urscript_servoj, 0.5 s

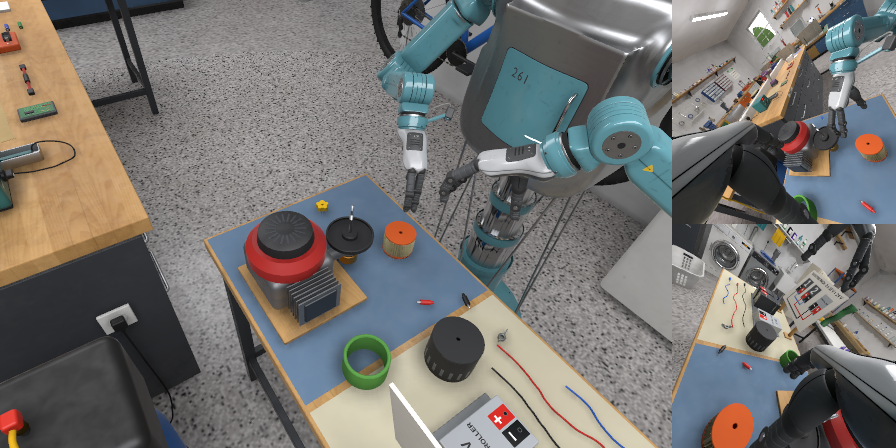R joints 29 27 -45 121 36 -74 8, 392 -46 202, 4 6 -100, 64 77 7, 96, tips 15 -11 124, 21 103 125, 4 104 125. L joints 55 47 -37 116 75 -77 0, 456 162 364, 6 -8 -99, -60 80 -10, 96, tips 15 12 123, 21 -106 124, 4 -106 125. Torso joints 431. Base. Camera 965 438 846, -42 -55 -72, -82 57 4
servoj([0.5002, 0.4757, -0.7820, 2.1073, 0.6297, -1.2983, 0.1382]) # right
rq_move(0) # right
set_thumb([0.015, -0.011, 0.124]) # right
set_index([0.021, 0.103, 0.125]) # right
set_middle([0.004, 0.104, 0.125]) # right
servoj([0.9608, 0.8164, -0.6543, 2.0186, 1.3115, -1.3505, 0.0010]) # left
rq_move(0) # left
set_thumb([0.015, 0.012, 0.123]) # left
set_index([0.021, -0.106, 0.124]) # left
set_middle([0.004, -0.106, 0.125]) # left
set_torso([0.431])
set_base([0.000, 0.000, 0.0000])

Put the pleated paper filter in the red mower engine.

servoj([0.5175, 0.4841, -0.7850, 2.1518, 0.6187, -1.3197, 0.1628]) # right
set_index([0.021, 0.104, 0.125]) # right
servoj([0.9763, 0.8252, -0.6342, 2.0575, 1.3131, -1.3666, 0.0252]) # left
set_torso([0.379])
